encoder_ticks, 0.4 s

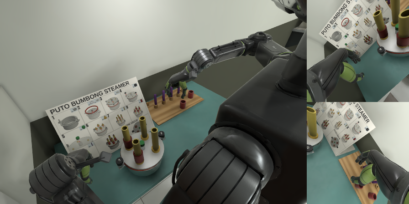R joints 88 54 -91 129 58 -66 56, 427 -128 1010, -1 0 -100, 90 43 0, 50, tips 15 15 125, 24 79 126, 6 79 125, -10 40 66, -21 39 59. L joints 8 25 33 126 49 -111 -22, 369 368 972, 0 0 -100, -93 36 0, 41, tips 15 -19 124, 23 -75 125, 6 -75 125, -10 -40 66, -22 -39 60. Torso joints 461. Base. Camera 11 356 1470, 61 -49 -62, -66 -75 -6
3051,2663,1014,3514,2706,1299,2690,50,15,15,125,24,79,126,6,79,125,-10,40,66,-21,39,59,2143,2328,2425,3485,2610,783,1800,41,15,-19,124,23,-75,125,6,-75,125,-10,-40,66,-22,-39,60,461,0,0,2048

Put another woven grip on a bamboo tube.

3002,2779,1001,3461,2710,1400,2562,50,15,14,125,24,80,126,6,80,125,-10,40,66,-21,39,59,2143,2329,2424,3484,2610,784,1800,41,15,-19,124,23,-74,125,6,-75,125,-10,-40,66,-21,-39,60,461,0,0,2048
